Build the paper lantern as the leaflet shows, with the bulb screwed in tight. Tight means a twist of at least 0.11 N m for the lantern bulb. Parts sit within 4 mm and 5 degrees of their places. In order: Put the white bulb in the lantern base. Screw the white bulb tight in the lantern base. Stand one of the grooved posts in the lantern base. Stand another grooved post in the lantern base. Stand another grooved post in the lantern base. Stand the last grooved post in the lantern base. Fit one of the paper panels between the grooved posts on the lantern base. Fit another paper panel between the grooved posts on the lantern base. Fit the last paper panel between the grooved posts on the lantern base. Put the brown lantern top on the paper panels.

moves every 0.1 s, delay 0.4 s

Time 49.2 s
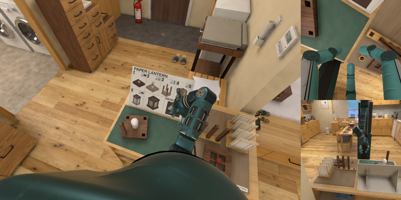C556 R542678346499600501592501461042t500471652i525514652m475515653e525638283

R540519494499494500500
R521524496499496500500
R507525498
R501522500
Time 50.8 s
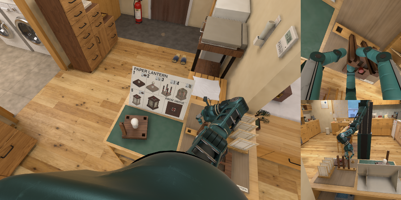C556 R578693343500600500594500467022t500482652i518510652m483510653e549622291

hold
R500498500
R500492499
R500486499
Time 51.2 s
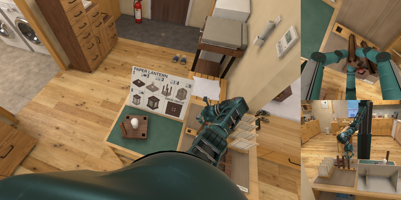C556 R578693343500600500594500467019t500484650i517510652m484509652e549622291

R500482500
R500482500
R500489500
hold
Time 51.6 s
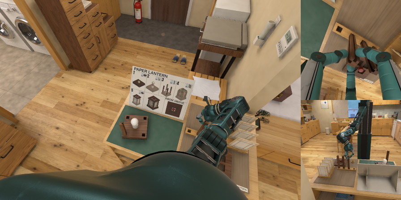C556 R578691343500600500594500467019t500484650i517510652m484509652e549622291

hold
hold
R500499500
hold
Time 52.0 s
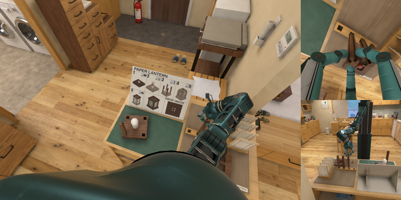C556 R578685343500600500594500467019t500484650i517510652m485509652e548623290

hold
hold
hold
hold
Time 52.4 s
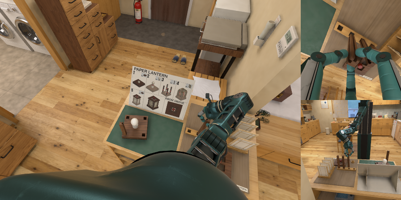C556 R578685343500600500594500467019t500484650i517510652m485509652e548623290

hold
hold
hold
hold
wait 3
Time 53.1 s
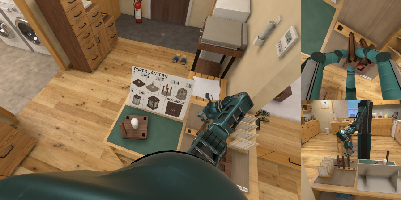C556 R578685343500600500594500467019t500484650i517510652m485509652e548623290

R491496501501501500500
R479493502501502500500
R462493502502503500500
R449494502502503500500
R440495500502501500500
R437496500501499500500
R437498498500496500500
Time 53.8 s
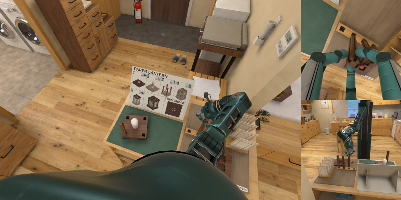C556 R574684344500600501594501465019t500484650i517510652m485509652e545626289

R437498498500494501500
R438497497500492501500
R437497497500491501500
R437497496500489501500
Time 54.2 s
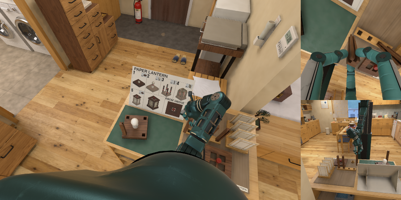C556 R551681344501600504593501464019t500484650i517510652m485509652e530637282

R437497495499488501500
R438497495499488500500
R441499495498489500500
R451503496498491500500
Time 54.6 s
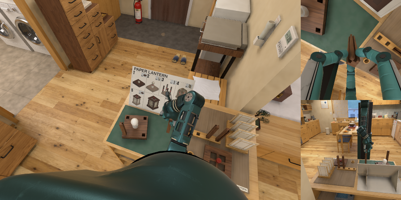C556 R524680343500600504597501474019t500484650i517510652m485509652e517642277

R464507497498494501500
R481511498499497501500
R494514500
R500510500
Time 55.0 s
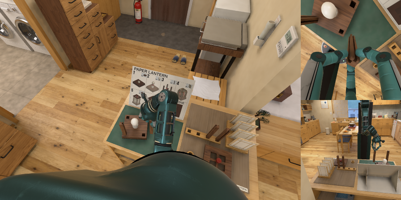C556 R498679340500600502600500491019t500484650i517510652m485509652e509644276

hold
hold
R500500500
hold
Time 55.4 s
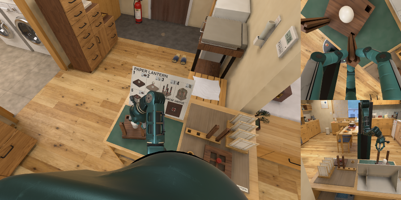C556 R488684339500600500600500497019t500484650i517510652m485509652e506644275

hold
hold
hold
hold
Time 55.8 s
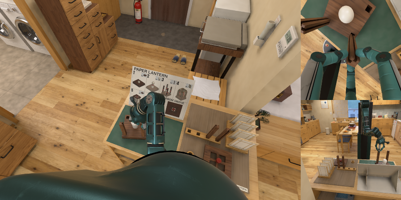C556 R488685339500600500600500497019t500484650i517510652m485509652e506644275

hold
hold
hold
hold
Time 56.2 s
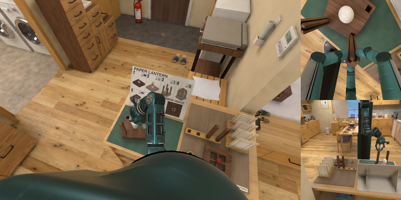C556 R488685339500600500600500497019t500484650i517510652m485509652e506644275

hold
R501500501
R501501502500499500500
R501501502
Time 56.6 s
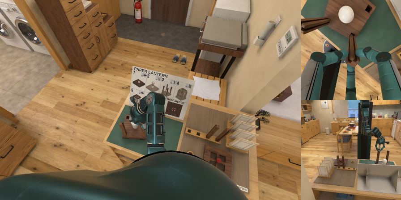C556 R488685339500600500600500497019t500484650i517510652m485509652e506644275

R500501502
hold
R500500501
hold
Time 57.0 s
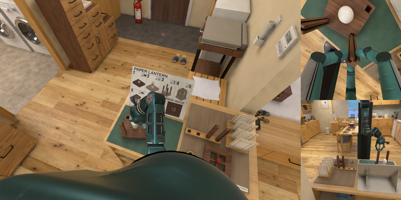C556 R488685340500600500600500497019t500484650i517510652m485509652e506644275

hold
hold
hold
hold
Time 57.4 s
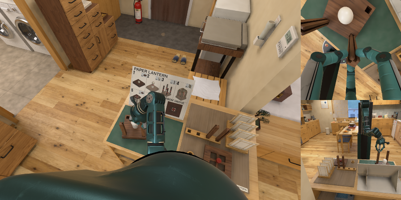C556 R488685340500600500600500498019t500484650i517510652m485509652e506644275

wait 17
R500501500
hold
R500502500
R500502500
R500503500
R500504500
R500505500
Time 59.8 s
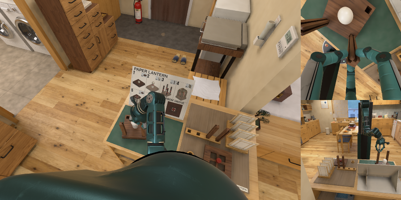C556 R488685340500600500600500498019t500484650i517510652m485509652e506644275

hold
hold
R500500499
hold
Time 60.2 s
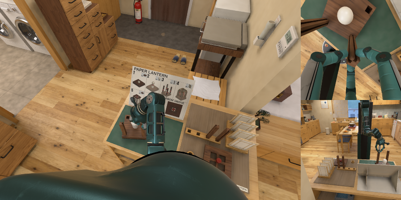C556 R488687340500600500600500498019t500484650i517510652m485509652e506644275

hold
hold
hold
hold
hold
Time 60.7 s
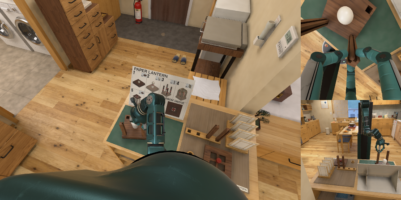C556 R488688340500600500600500498019t500484650i517510652m485509652e506644275

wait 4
R500503499501499500500
R500508497502499500500
R501512496
R501512497501500500500
R500508499
R500503500
hold
hold
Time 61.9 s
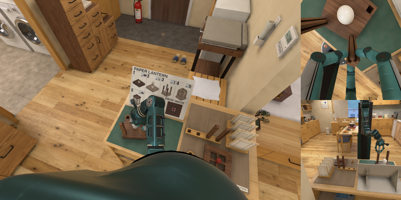C556 R488691339500600502600500499019t500484650i517510652m485509652e506645273

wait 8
Rt500498501i497498499m502499499
Rt500493501i502501500m497502500
Rt500488502i506504501m492505501
Rt500489501i507504501m491505501
Ri506503501m493504501
hold
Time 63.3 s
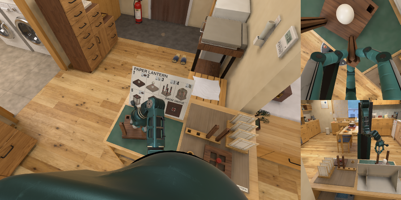C556 R488692339500600502600500498019t500484651i517510652m485509651e506645272

hold
hold
hold
R500488500
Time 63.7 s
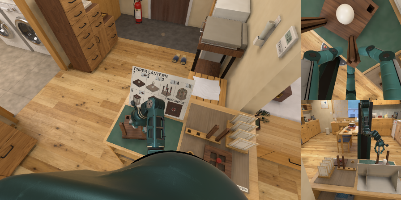C556 R488693339500600502600500498039t500471652i524514653m476514652e506645272

R502476501500501500500
R512468501500508501500
R525468501498516502500
R543475501497526502500
R558485501497534501500
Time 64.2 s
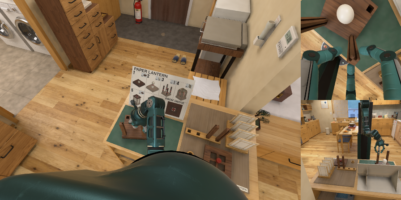C556 R488689339500600503600500498042t500471652i525514653m475515653e506645272

R566493500498537500500
R568497500498536499500
R567500501498535498500
R567501501499534497500
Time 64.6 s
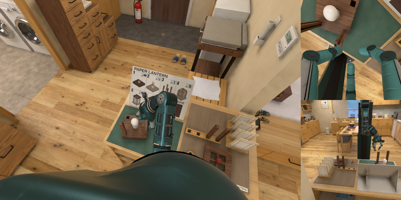C556 R502678340498600500595502470042t500471652i525514653m475515653e509644273

R567502500499534497500
R567502500500533498500
R568501500500532498500
R568501499500531498500
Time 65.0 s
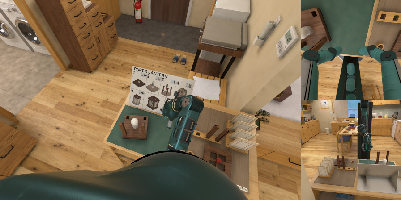C556 R530676340498600499567501426042t500471652i525514653m475515653e516644272

R568502499501531497500
R568504499501531497500
R565510498500530498500
R559517498500528499500
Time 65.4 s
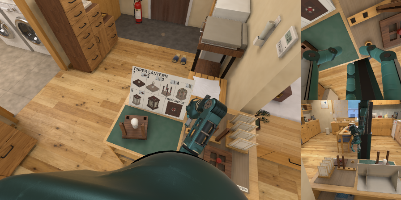C556 R558677340499600499526499403042t500471652i525514653m475515653e525642273

R540524499500520499500
R521527500501511499500
R507527500
R500523500500501499500
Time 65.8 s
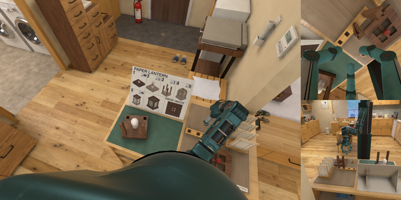C556 R586680339499600500481499402042t500471652i525514653m475515653e535638277

R498514500
hold
R500501500
hold
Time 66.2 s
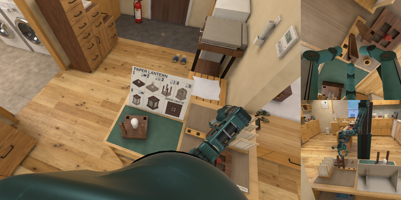C556 R594690339499600500467500406042t500471652i525515653m475515653e540635278

hold
hold
R499500501t500505500i495497500m505497500
Rt500510500i490494500m510494500
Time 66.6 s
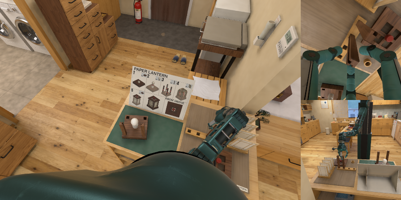C556 R594693339500600500467500406042t500471652i525514653m475515653e539635278

R499501501t500511500i489494500m511494500
Rt500511500m510495499
R500500500t500502499i495497498m504498498
Rt500500498i494497496m505497496
hold
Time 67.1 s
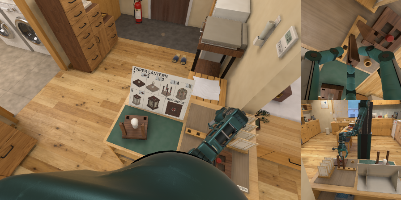C556 R594693339500600500467500406032t500476652i521512653m479512653e539635278

hold
Rm505497498
R500498500
R500492500
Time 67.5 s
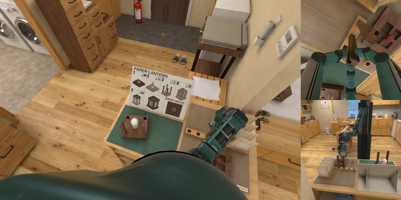C556 R594693339500600500467500406020t500483651i516509653m483510653e539635278

R500485500m505497498
R499481500
R499482500
R500489500
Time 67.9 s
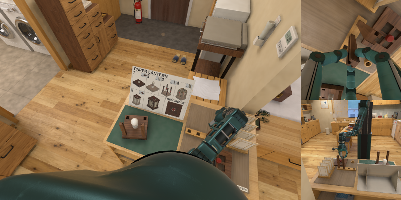C556 R594693339500600500467500406020t500483650i516509652m483510652e539635278

R500495500
R500499500
hold
hold
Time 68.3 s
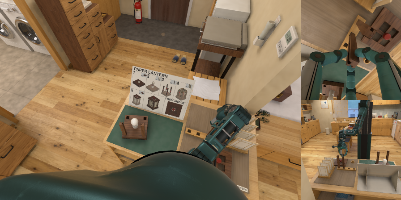C556 R594686339500600500467500406020t500483650i516509652m483510652e539635278

hold
hold
hold
hold
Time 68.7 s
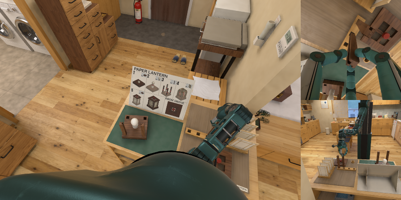C556 R594685339500600500467500406020t500483650i516509652m483510652e539635278

hold
hold
hold
hold
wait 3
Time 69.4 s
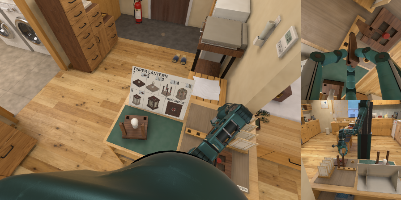C556 R594685339500600500467500406020t500483650i516509652m483510652e539635278

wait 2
R491496503500495500500
R480493507501489500500
R463492512501481501500
R449493516500475502500
R440495518500471501500
R438496519500470501500
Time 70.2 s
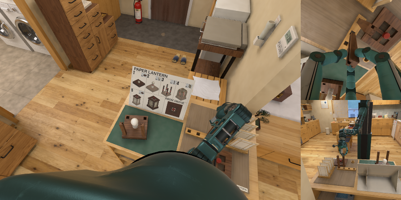C556 R591684340500600500471500404020t500483650i516509652m483510652e539635278

R438497519500470501500
R438497520500469501500
R438498519500470501500
R437497518500470501500
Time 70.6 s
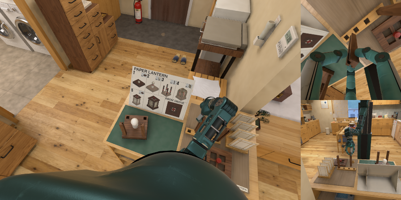C556 R570681346499600500508501400020t500483650i516509652m483510652e532638279

R437497517500470501500
R437498517500469501500
R437498518500468501500
R438497518500468501500
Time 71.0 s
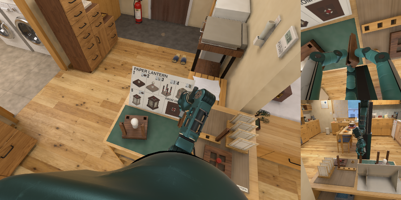C556 R543680354499600500550500413020t500483650i516509652m483510652e524639282

R438499518501467500500
R439501517501467500500
R449504515501472500500
R461506512501479500500
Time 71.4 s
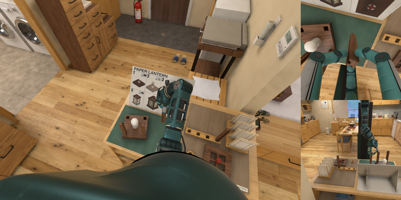C556 R516679362499600499584500445020t500483650i516509652m483510652e517637289

R479511506501488500500
R493514502
R501510499
hold
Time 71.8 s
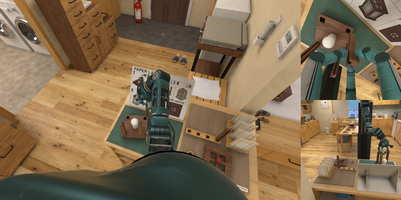C556 R493681368500600499599500486020t500483650i516509652m483510652e509631299

R501500500
hold
hold
hold
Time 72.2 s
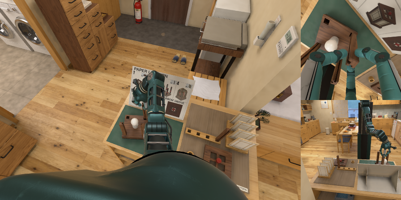C556 R489685369500600500600500493020t500483650i516509652m483510652e506629302

hold
hold
hold
hold
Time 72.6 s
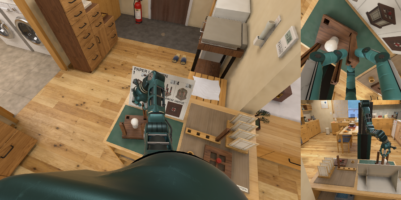C556 R489685369500600500600500493020t500483650i516509652m483510652e506629302

hold
hold
hold
hold
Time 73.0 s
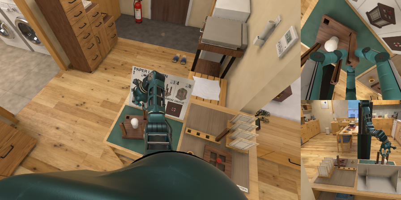C556 R489685369500600500600500493020t500483650i516509652m483510652e506629302

hold
hold
hold
hold
hold
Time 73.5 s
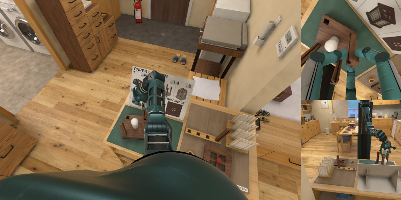C556 R489685369500600500600500493020t500483650i516509652m483510652e506629302

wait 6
R500500499
R499501499
R499501499
R499501499
R500501499
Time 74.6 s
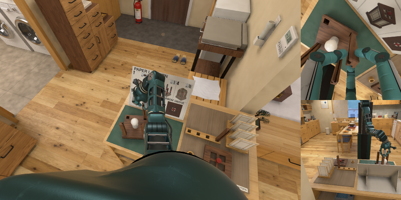C556 R489685369500600500600500493020t500483650i516509652m483510652e506629302

R500501499
R500502499
R500503500
R500504500
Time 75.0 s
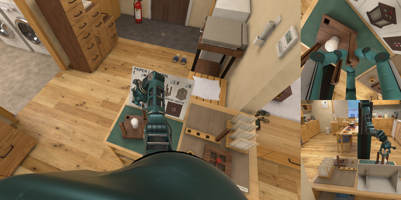C556 R489685369500600500600500493020t500483650i516509652m483510652e506629301

R500504500
hold
hold
R500500500
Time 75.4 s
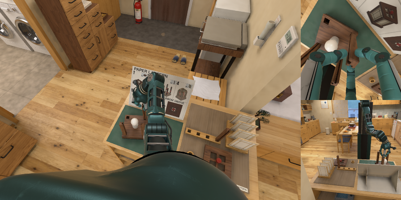C556 R489686369500600500600500493020t500483650i516509652m483510652e506629301

hold
hold
hold
hold
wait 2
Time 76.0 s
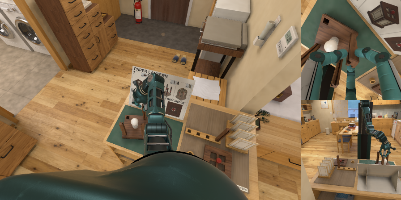C556 R489687369500600500600500493020t500483650i516509652m483510652e506629301

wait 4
R501502500499500501500
R501504501499501501500
R502505503499501501500
R502507503498501501500
R502509502
R501510500
R500506500500500501500
hold
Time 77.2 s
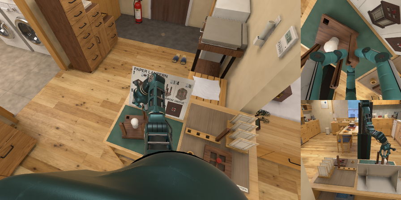C556 R489689369499600499600501492020t500483650i516509652m483510652e506628302

R500500500500500500500
hold
hold
hold
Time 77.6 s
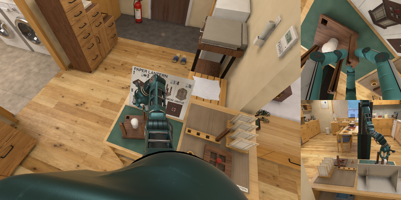C556 R490692370498600497600502491020t500483650i516509652m483510652e507627304

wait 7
Rt500499500i497498498m503498498
Rt500494501i502501499m498501499
Rt500490502i508504500m493504500
Rt500490502i509505501m492505501
hold
hold
